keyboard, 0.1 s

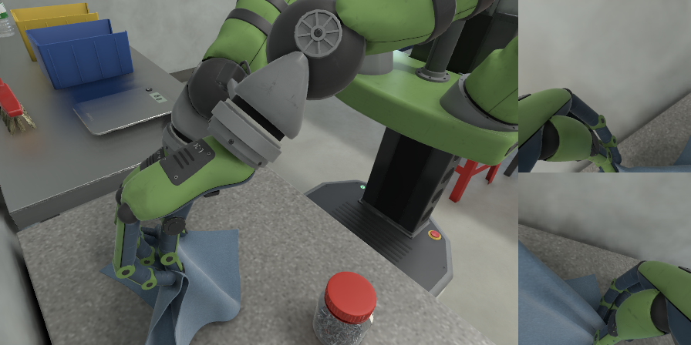R -130 417 348, 5 100 1, -97 5 -23, 32, tips 14 18 147, 23 65 144, 6 64 143. L -81 295 201, -14 99 -9, 83 17 53, 0, tips 14 -32 146, 25 -42 143, 6 -43 144. Camera 1238, 3 64 77, 100 -4 0

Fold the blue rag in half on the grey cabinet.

R> f1 x1
